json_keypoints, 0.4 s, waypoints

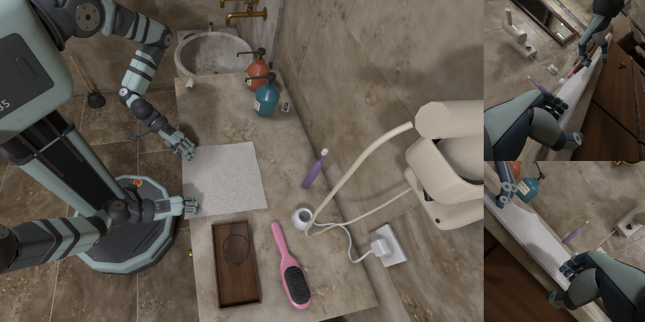R 445 90 2, 28 38 -88, 63 62 47, 38, tips 13 15 104, 18 65 105, 4 66 105, -10 64 102. L 310 231 -1, 47 -4 -88, -88 -3 -47, 47, tips 13 -11 104, 18 -70 105, 3 -71 105, -10 -68 102. Camera 698 -86 737, -24 48 -84, 84 54 7
{"right": {"points": [411.4, 44.5, 108.2, 427.1, 71.7, -11.2, 463.6, 107.9, 16.0], "thumb": [12.9, 14.9, 104.5], "index": [17.9, 65.2, 105.4], "middle": [3.6, 66.0, 105.1], "ring": [-10.4, 64.5, 102.4]}, "left": {"points": [253.4, 235.1, 105.0, 280.5, 229.9, -16.5, 339.7, 231.9, 15.1], "thumb": [12.9, -10.7, 104.2], "index": [17.8, -69.9, 104.9], "middle": [3.4, -70.9, 104.6], "ring": [-10.1, -68.4, 101.9]}}

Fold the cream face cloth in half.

{"right": {"points": [413.6, 45.8, 108.4, 436.1, 80.2, -5.7, 458.0, 102.0, 10.6], "thumb": [13.0, 21.0, 104.4], "index": [17.9, 56.9, 105.5], "middle": [3.6, 58.6, 105.0], "ring": [-10.4, 58.1, 102.4]}, "left": {"points": [254.9, 231.3, 105.5, 286.5, 226.1, -13.3, 334.7, 227.2, 11.9], "thumb": [12.9, -16.2, 104.2], "index": [17.7, -62.7, 105.0], "middle": [3.2, -63.0, 104.9], "ring": [-10.2, -60.7, 101.9]}}
